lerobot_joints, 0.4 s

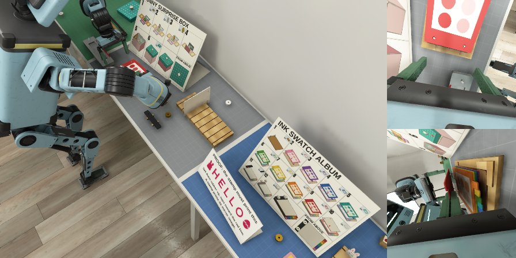R joints -20 127 -1 106 -148 -67 123, 415 -271 66, 2 98 -20, -1 -20 -98, 1. L joints 130 6 -98 104 -83 66 7, 392 -104 64, 0 -26 -97, -100 0 0, 110. Torso joints 380. Base. Camera 7 -1226 1168, 33 42 -84, 79 -61 0
{"right_j1.pos": -19.5, "right_j2.pos": 126.8, "right_j3.pos": -0.5, "right_j4.pos": 106.2, "right_j5.pos": -147.8, "right_j6.pos": -66.9, "right_j7.pos": 123.2, "right_grip.pos": 1, "left_j1.pos": 129.5, "left_j2.pos": 5.6, "left_j3.pos": -97.7, "left_j4.pos": 103.6, "left_j5.pos": -83.0, "left_j6.pos": 66.4, "left_j7.pos": 7.3, "left_grip.pos": 100, "t1.pos": 379.6, "forward.pos": 0.0, "left.pos": 0.0, "turn_left.pos": 0.0}

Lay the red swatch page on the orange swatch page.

{"right_j1.pos": -21.2, "right_j2.pos": 126.8, "right_j3.pos": 0.2, "right_j4.pos": 105.6, "right_j5.pos": -147.7, "right_j6.pos": -66.8, "right_j7.pos": 122.3, "right_grip.pos": 0, "left_j1.pos": 129.6, "left_j2.pos": 5.6, "left_j3.pos": -97.7, "left_j4.pos": 103.6, "left_j5.pos": -83.0, "left_j6.pos": 66.4, "left_j7.pos": 7.3, "left_grip.pos": 100, "t1.pos": 379.6, "forward.pos": 0.0, "left.pos": 0.0, "turn_left.pos": 0.0}
